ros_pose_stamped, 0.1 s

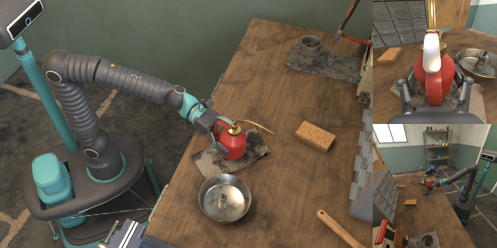R 467 -405 897, 46 -86 -20, -88 -47 0, 76. Camera 135 -962 1804, 19 59 -78, 93 -37 -5
pose: {position: {x: 0.4666, y: -0.4051, z: 0.8971}, orientation: {x: 0.664, y: -0.401, z: 0.541, w: 0.324}}
gripper: {position: 0.0758}

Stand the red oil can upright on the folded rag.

pose: {position: {x: 0.4656, y: -0.4025, z: 0.8833}, orientation: {x: 0.664, y: -0.401, z: 0.541, w: 0.324}}
gripper: {position: 0.0660}
